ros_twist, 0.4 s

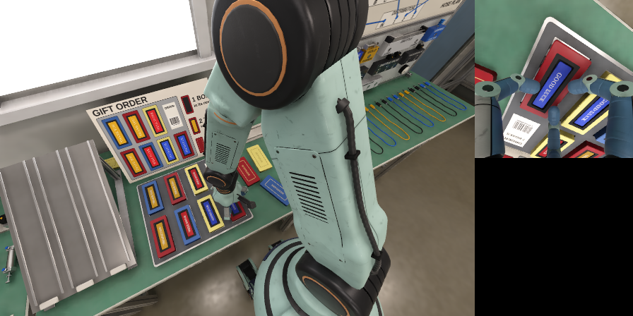R 272 80 852, 0 -6 -100, 3 100 -6, 43, tips 0 -30 133, 26 15 132, -25 15 132. Base. Head -28 56. Camera 36 177 1516, 49 -26 -83, -47 -88 0

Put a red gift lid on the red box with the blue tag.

twist: {linear: {x: 0.031, y: -0.032, z: 0.056}, angular: {x: 0.02, y: 0.00, z: 0.01}}
gripper: {position: 0.054}
thumb: {thumb_x: 0.000, thumb_y: -0.012, thumb_z: 0.009}
index: {index_x: 0.014, index_y: 0.007, index_z: 0.010}
middle: {middle_x: -0.013, middle_y: 0.006, middle_z: 0.010}
cmd_vel: {linear: {x: 0.000, y: 0.000}, angular: {z: 0.000}}
head: {pan: 0.00, tilt: 0.00}
